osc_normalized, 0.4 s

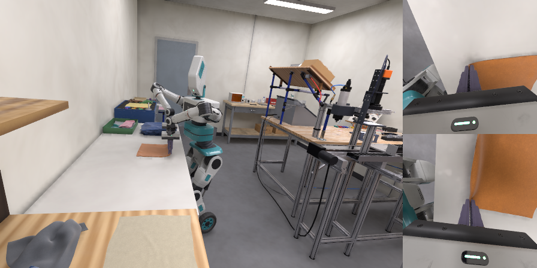R 282 -68 858, 4 13 -99, 93 -36 -1, 4. L 367 153 861, -6 -12 -99, 93 -37 -2, 3. Base. Camera 953 1465 1455, -52 -80 -29, -85 52 9

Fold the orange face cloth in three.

[0.111, -0.043, 0.132, -0.007, 0.117, 0.013, 1.00, 0.134, -0.066, 0.167, 0.070, 0.078, 0.019, 0.99, 0.000, 0.000, 0.000]
